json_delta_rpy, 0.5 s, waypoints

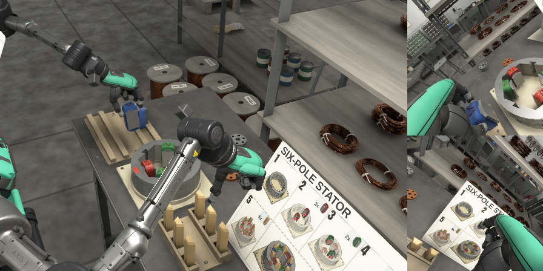R 535 -337 1075, 0 0 -100, 100 0 0, 72, tips 15 -12 123, 15 106 124, 6 44 75, -10 40 66, -21 39 59. L 473 140 991, 9 -6 -99, -99 10 -9, 21, tips 16 -23 124, 14 -71 125, 7 -45 63, -10 -43 56, -22 -42 51. Camera 132 -879 1742, 39 68 -62, 88 -47 4

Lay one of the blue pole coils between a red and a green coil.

{"right": {"position": {"x": -0.8, "y": -1.3, "z": 0.3}, "rotation": {"roll": 0.6, "pitch": -0.2, "yaw": -0.2}, "grip": 0.74, "thumb": {"thumb_x": -0.2, "thumb_y": 0.4, "thumb_z": 0.1}, "index": {"index_x": 0.2, "index_y": 0.1, "index_z": 0.4}, "middle": {"middle_x": -0.1, "middle_y": -0.9, "middle_z": 0.5}, "ring": {"ring_x": -0.1, "ring_y": 0.0, "ring_z": -0.1}, "little": {"little_x": 0.8, "little_y": 0.2, "little_z": -0.3}}, "left": {"position": {"x": 17.2, "y": -91.1, "z": -24.0}, "rotation": {"roll": -1.3, "pitch": -3.0, "yaw": 34.5}, "grip": 0.05, "thumb": {"thumb_x": 0.9, "thumb_y": -24.4, "thumb_z": -6.6}, "index": {"index_x": 4.7, "index_y": 24.1, "index_z": -7.1}, "middle": {"middle_x": 0.0, "middle_y": 0.0, "middle_z": -0.1}, "ring": {"ring_x": -0.1, "ring_y": -0.2, "ring_z": -0.2}, "little": {"little_x": 0.3, "little_y": -0.1, "little_z": 0.1}}}
